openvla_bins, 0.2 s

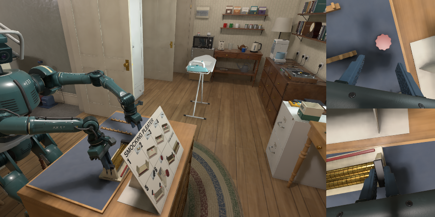R -244 252 827, 23 89 39, -21 43 -87, 15. L -157 119 1107, 16 79 59, 68 35 -65, 62. Base. Camera 1534, 2 -89 -45

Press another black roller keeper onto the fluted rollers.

128 130 129 128 128 128 0 128 128 128 128 128 128 143 128 128 128
